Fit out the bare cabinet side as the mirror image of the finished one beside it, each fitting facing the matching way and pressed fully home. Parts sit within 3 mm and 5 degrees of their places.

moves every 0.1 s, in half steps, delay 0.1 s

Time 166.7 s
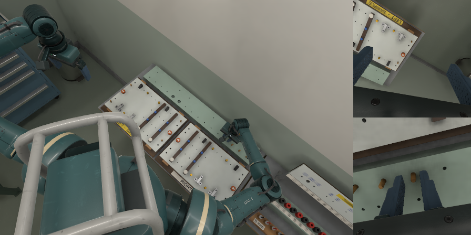C566 R591757332500600500425500566023e596678261 L420651357499600501408499539110e364608309

R500512500
hold
hold
R500500500500500500476
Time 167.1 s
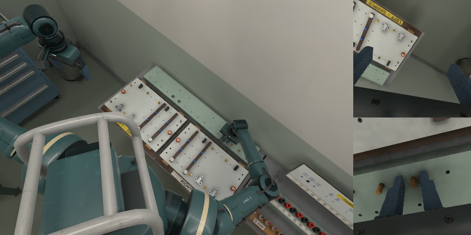C566 R591760332500600500425500566023e595679261 L420651357499600501408499539110e364608309

hold
hold
hold
hold
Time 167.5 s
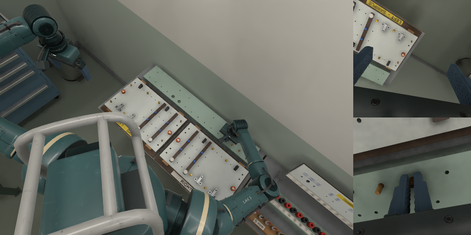C566 R591760332500600500425500566007e595679261 L420651358499600501408499539110e364608309

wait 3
R502480499
R496460501
R472450509
R440454519
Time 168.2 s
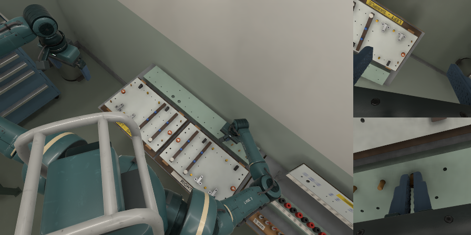C566 R591756332500600500425500567006e596677260 L420651358499600501408499539110e364608309

R414472527
R404492529
R399500530
R401500532
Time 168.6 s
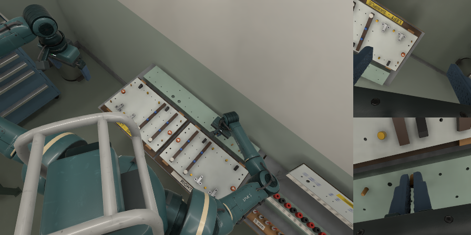C566 R574750337500600500425500566006e593677266 L420651358499600501408499539110e364608309

R401500532
R399502530501500502500
R408502529
R422506524
